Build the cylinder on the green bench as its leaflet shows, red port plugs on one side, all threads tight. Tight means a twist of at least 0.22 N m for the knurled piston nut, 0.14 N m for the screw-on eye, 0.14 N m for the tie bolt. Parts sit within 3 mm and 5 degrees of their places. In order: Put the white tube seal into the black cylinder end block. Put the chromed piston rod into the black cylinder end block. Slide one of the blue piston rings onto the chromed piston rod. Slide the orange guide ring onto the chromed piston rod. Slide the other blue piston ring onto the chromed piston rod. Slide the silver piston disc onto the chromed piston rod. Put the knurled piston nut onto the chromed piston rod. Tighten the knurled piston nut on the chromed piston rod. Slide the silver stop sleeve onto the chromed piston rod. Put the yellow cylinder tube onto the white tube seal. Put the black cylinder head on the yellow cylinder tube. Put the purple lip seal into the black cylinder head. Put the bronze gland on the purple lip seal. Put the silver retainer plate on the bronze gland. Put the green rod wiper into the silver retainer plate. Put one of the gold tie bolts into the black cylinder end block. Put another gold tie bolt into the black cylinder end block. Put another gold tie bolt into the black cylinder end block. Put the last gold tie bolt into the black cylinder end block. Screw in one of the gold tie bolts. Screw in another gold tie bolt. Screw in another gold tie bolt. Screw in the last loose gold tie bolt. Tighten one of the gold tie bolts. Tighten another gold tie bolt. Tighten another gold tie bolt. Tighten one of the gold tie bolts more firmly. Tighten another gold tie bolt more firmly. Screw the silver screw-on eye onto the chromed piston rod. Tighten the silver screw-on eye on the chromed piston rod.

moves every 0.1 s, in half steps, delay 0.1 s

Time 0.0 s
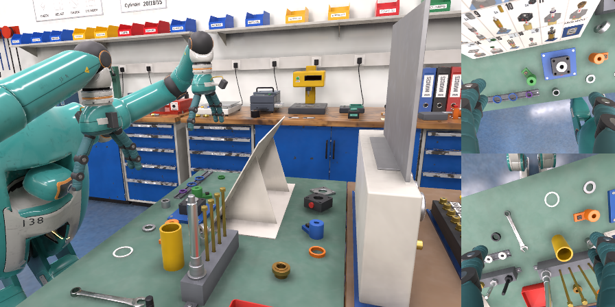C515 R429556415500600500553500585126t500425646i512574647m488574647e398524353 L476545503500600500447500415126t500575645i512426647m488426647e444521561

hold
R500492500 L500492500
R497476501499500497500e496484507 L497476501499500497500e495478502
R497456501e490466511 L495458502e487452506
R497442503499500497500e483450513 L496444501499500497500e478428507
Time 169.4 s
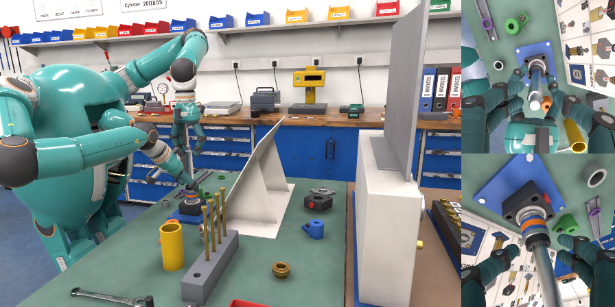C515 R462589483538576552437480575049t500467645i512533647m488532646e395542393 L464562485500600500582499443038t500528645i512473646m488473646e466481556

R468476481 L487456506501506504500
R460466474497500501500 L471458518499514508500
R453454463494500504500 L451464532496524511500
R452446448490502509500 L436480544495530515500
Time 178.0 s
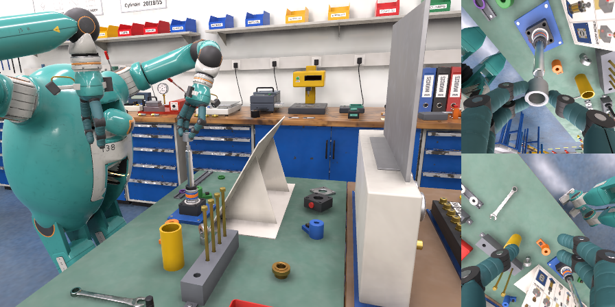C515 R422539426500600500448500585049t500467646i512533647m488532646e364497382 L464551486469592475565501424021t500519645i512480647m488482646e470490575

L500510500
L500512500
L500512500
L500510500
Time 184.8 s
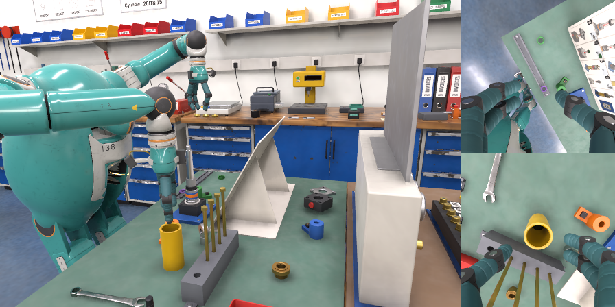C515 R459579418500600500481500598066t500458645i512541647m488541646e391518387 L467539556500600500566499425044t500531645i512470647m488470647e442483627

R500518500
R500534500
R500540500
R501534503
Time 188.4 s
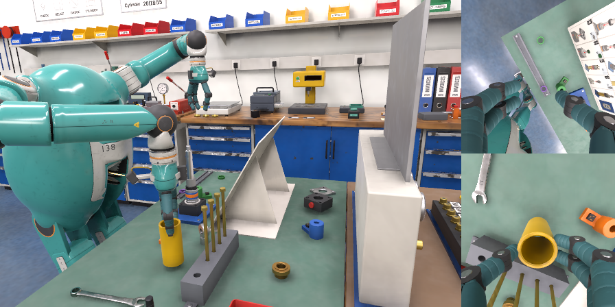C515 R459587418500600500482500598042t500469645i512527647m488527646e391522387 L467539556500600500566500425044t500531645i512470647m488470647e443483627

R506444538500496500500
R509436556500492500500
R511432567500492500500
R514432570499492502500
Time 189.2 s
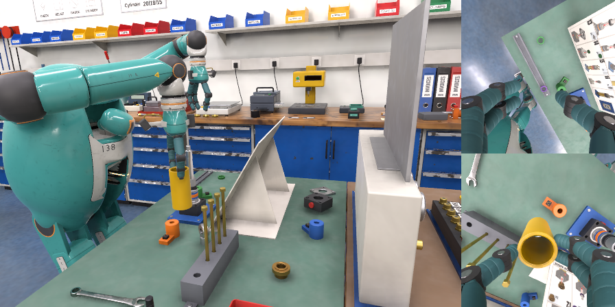C515 R464561441500600500472500596042t500469645i512527647m488527646e405511396 L467539556500600500566500425044t500531645i512470647m488470647e443483627

R512428570500492500500e542466544
R512426570500492500500e539458547
R510428569500492500500e531442551
R510428569500492500500e528440554
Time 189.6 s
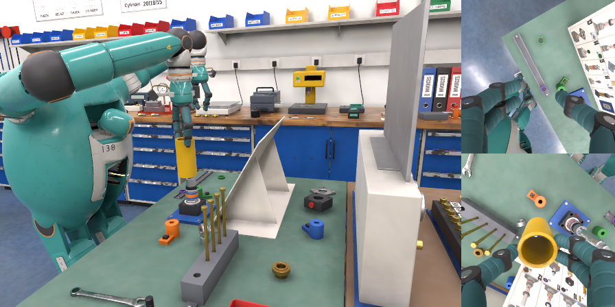C515 R466545457500600500467500594042t500469645i512527647m488527646e414503405 L467539556500600500566500425044t500531645i512470647m488470647e443483627

R508428570500492500500e522438558
R503440573500492500500e521442558
R491456577501492498500e516456552
R479482575500494500500e517480542
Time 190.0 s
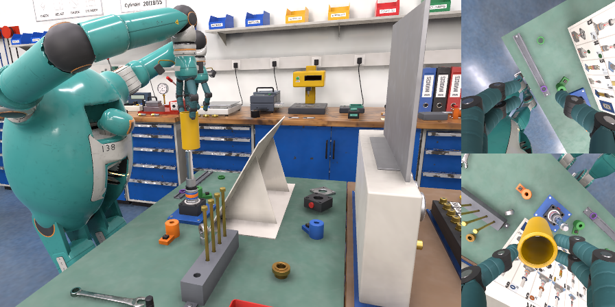C515 R468530472500600500461500592042t500469645i512527647m488527646e419489418 L467539556500600500566500425044t500531645i512470647m488470647e443483627

R478498558500496500500e513492530
R483510537500496500500e509502516
R492506516e504502506
Re502500501
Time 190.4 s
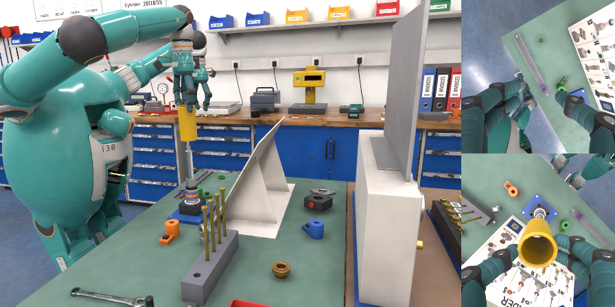C515 R464530485500600499457500590042t500469645i512527647m488527646e423487425 L467539556500600500566500425044t500531645i512470647m488470647e443483627

R500498500
hold
R497498501
R500510500
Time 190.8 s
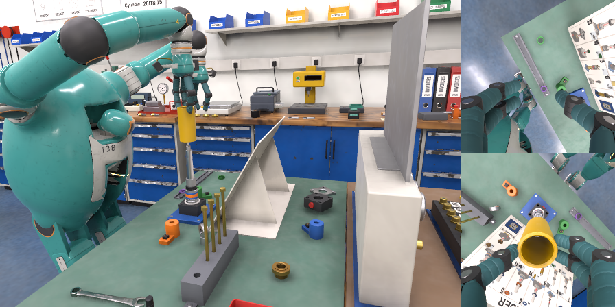C515 R463530486500600500457500590042t500469645i512527647m488527646e423487425 L467539556500600500566500425044t500531645i512470647m488470647e443483627

R501522498
R501526498
R500524500
R497526501499500502500
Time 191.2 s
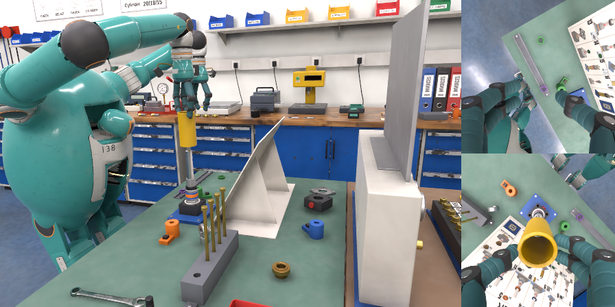C515 R464535486500600500457500590042t500469645i512527647m488527646e424490424 L467539556500600500566500425044t500531645i512470647m488470647e443483627

R497530501
R500536500
R500544500
R497556501e502524494
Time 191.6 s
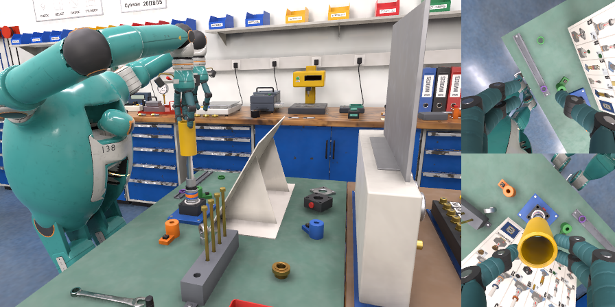C515 R463542486499600499457500590042t500469645i512527647m488527646e425494423 L467539556500600500566500425044t500531645i512470647m488470647e443483627

R499566504e504530495
R499570504e506534496
R497570501e506536494
R498552499e502528494
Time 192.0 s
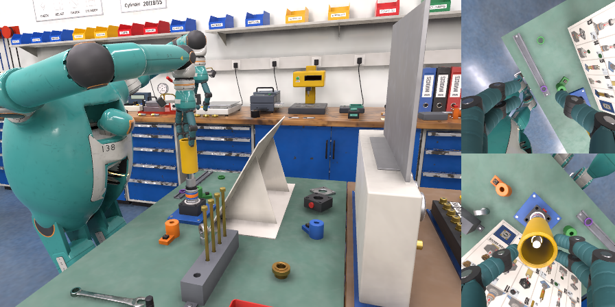C515 R463557486499600499457500590042t500469645i512527647m488527646e426501422 L467539556500600500566500425044t500531645i512470647m488470647e443483627

R501534498e501520498
R500522500e501512498
R500520500e501512498
R500518500e501510498
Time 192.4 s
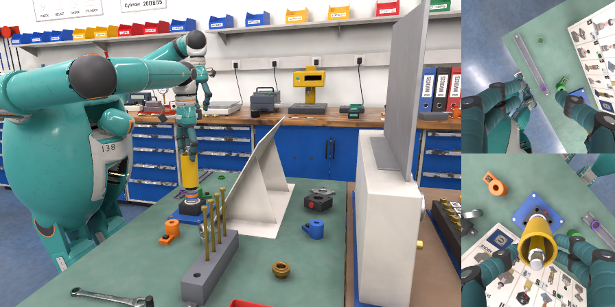C515 R463567486499600499457500590042t500469645i512527647m488527646e426506422 L467539556500600500566500425044t500531645i512470647m488470647e443483627

R500516500e500508500
R500522500e502512501
R502524501e502514501
R500524500e502514501
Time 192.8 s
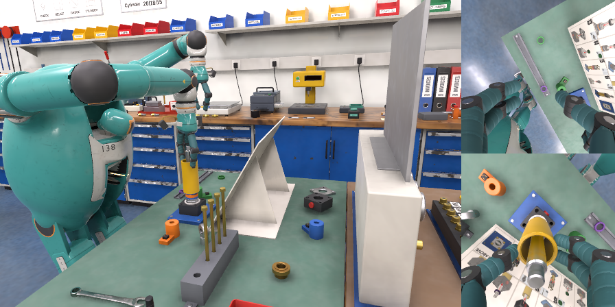C515 R463572486499600499457500590042t500469645i512527647m488527646e427509422 L467539556500600500566500425044t500531645i512470647m488470647e443483627

R500522500e500512500
R500518500e500510500
R499514502e500506500
R499510502
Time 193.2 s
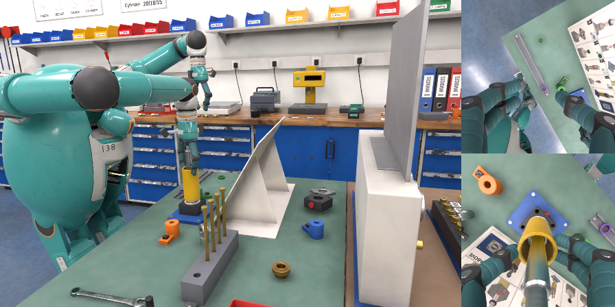C515 R463577486499600499457500590042t500469645i512527647m488527646e427512422 L467539556500600500566500425044t500531645i512470647m488470647e443483627

R500506500
R500504500
hold
hold
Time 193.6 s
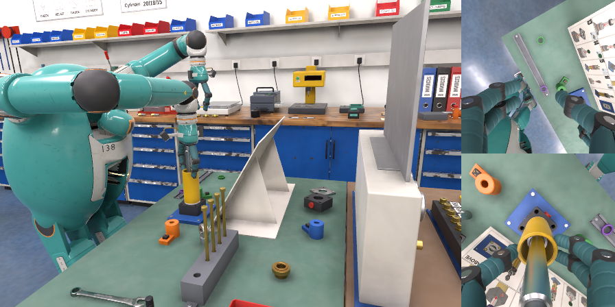C515 R463579486499600499457500590042t500469645i512527646m488527646e427513422 L467539556500600500566500425044t500531645i512470647m488470647e443483627

R500498500
hold
hold
hold
R500496500
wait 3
Rt500517496i500487497m500487496
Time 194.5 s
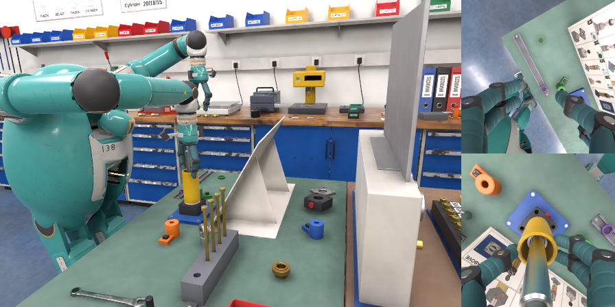C515 R463579486499600499457500590042t500468645i512527647m488527646e427513422 L467539556500600500566500425044t500531645i512470647m488470647e443483627

R500502500t500508499i500494499m500494499
R500504500t500499500i500501500m500501500
R500504500t500498500i500502500m500502500
Rt500497500i500503500m500503500
Rt500497500i500504500m500504500
Rt500492500i500510500m500510500
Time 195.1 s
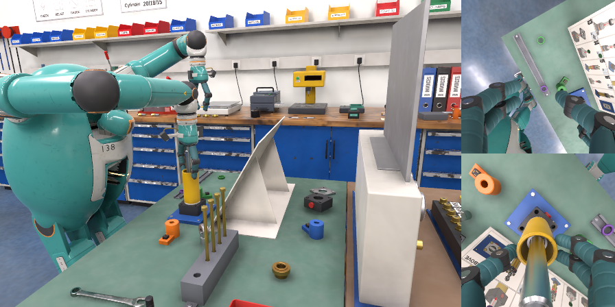C515 R463580486499600499457500590047t500466646i512530647m488529647e427513422 L467539556500600500566500425044t500531645i512470647m488470647e443483627

Ri500510500m500511500
Ri500508500
hold
hold
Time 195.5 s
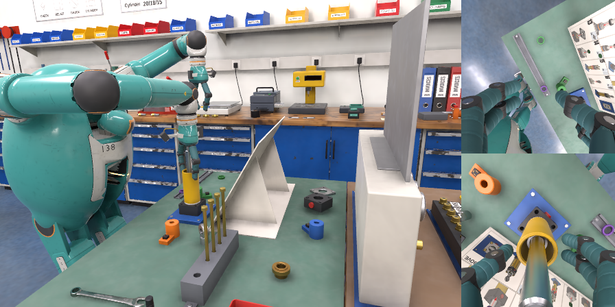C515 R463580486499600499457500590063t500459646i512539647m488539647e427513422 L467539556500600500566500425044t500531645i512470647m488470647e443483627

hold
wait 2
R499486497 L528494499500496500500
R495474496 L558488498500490500500
R485466489 L576484500500486500500
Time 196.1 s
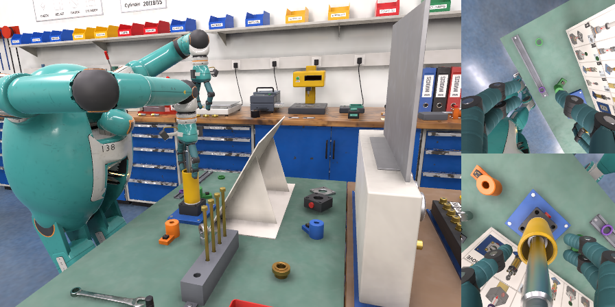C515 R463578486499600499457500590066t500458645i512540647m488540647e427513422 L471538556500600500568500427044t500531645i512470647m488470647e443483626

R470462481 L588484502500484500500
R455454472 L595482501501484498500
R443444464 L596480499503484499500
R436436459 L596480497501482498500e536494451
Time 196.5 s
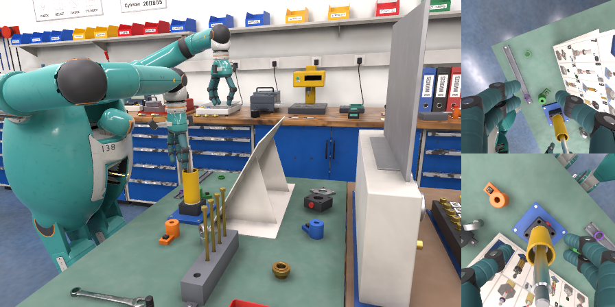C515 R455568481499600500457500590066t500458645i512540647m488540647e423508416 L491534556500600500576500435044t500531645i512470647m488470647e450483620

R433432456 L596482497501482498500e533492448
R431428455 L591482499501484498500e531494447
R431426453 L582482502501486498500
R434434452 L563486502501490498500
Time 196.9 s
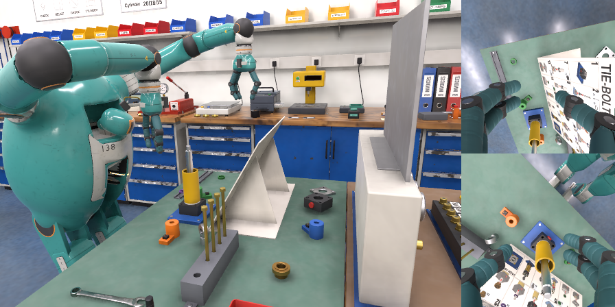C515 R440553471500600500457500590066t500458645i512540647m488540647e412498404 L511530556499600500584501446044t500531645i512470647m488470647e457482608

R435438448e427462454 L546488501501492498500
R445450433500500500500e414472450 L523494500
R459464416e404488448 L506498500
R473480404e400502451
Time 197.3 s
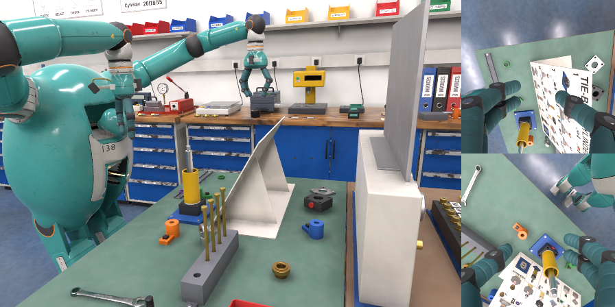C515 R427541458501600500457501590066t500458645i512540647m488541647e395491394 L520528556499600500587501450044t500531645i512470647m488470647e461482600

R484492399
R488500399
R489500408
R492502425
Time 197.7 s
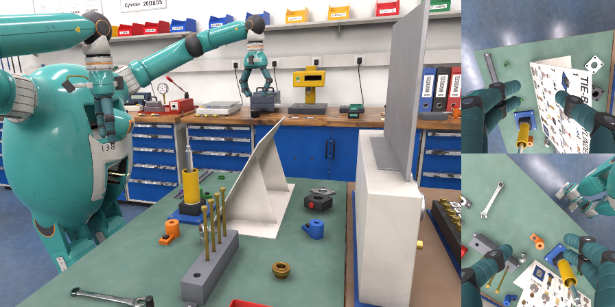C515 R423539436500600500457500590066t500458645i512540647m488541647e373493384 L520528556500600500587500450044t500531645i512470647m488470647e461482600

R493504447500500500500
R497502472
hold
hold
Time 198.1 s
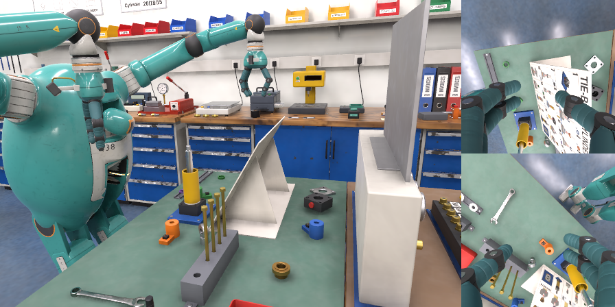C515 R422540426500600501457499590066t500458645i512540647m488541647e362494382 L520528556500600500587500450044t500531645i512470647m488470647e461482600

hold
hold
hold
B503501496
B513502484
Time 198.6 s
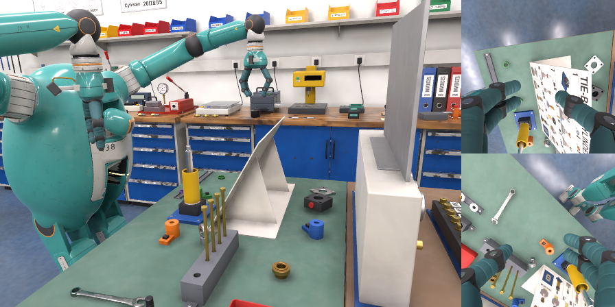C515 R422540426500600500457500590066t500458645i512540647m488541647e363494382 L520528556500600500587500450044t500531645i512470647m488470647e461482600

B527504467
B541506451
B550508441
B553508436
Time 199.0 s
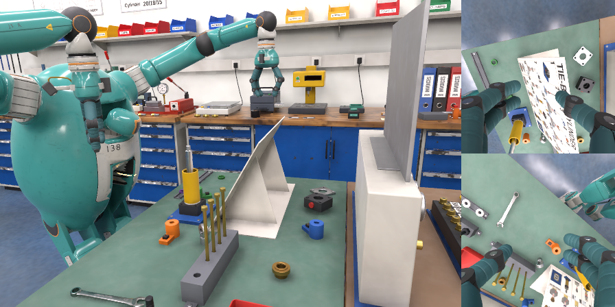C515 R423539420500600500465500594066t500458645i512540647m488541647e361493381 L532528540501600500582500442044t500531645i512470647m488470647e479482589

B552507436
B547506442
B538505453
B525504469
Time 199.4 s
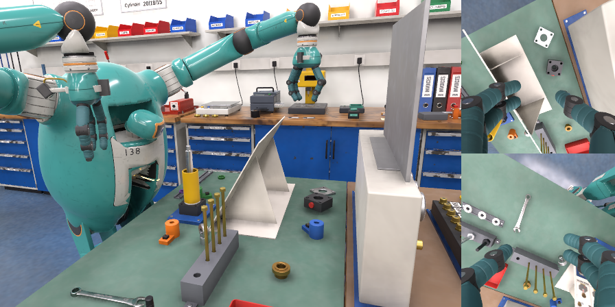C515 R427539405500600500484500599066t500458645i512540647m488541647e357493380 L557528502500600500569500428044t500531645i512470647m488470647e513482561

B511502486
hold
hold
hold
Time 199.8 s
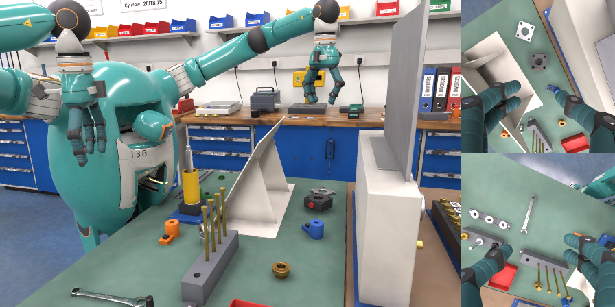C515 R427540400500600500490500599066t500458645i512540647m488541647e356494380 L563528490500600501565500424044t500531645i512470647m488470647e523482551

hold
hold
hold
hold
